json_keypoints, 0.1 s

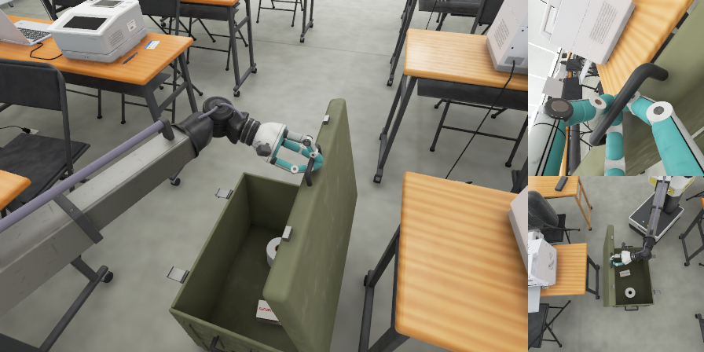R 984 221 879, 68 -67 -29, -20 21 -96, 0, tips 0 -9 143, 5 1 145, -4 1 145. Camera 690 -159 1352, 27 62 -74, 90 -43 -4
{"arm": {"points": [903.1, 301.4, 914.6, 986.5, 218.4, 888.8, 982.4, 222.7, 869.7], "thumb": [0.0, -9.2, 142.7], "index": [4.9, 0.7, 145.2], "middle": [-4.3, 0.5, 145.4]}}

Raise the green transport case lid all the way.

{"arm": {"points": [923.9, 278.9, 918.8, 1011.1, 191.8, 913.3, 1000.1, 202.9, 858.5], "thumb": [0.0, 10.9, 128.4], "index": [-29.5, -17.0, 111.9], "middle": [30.8, -17.5, 110.3]}}
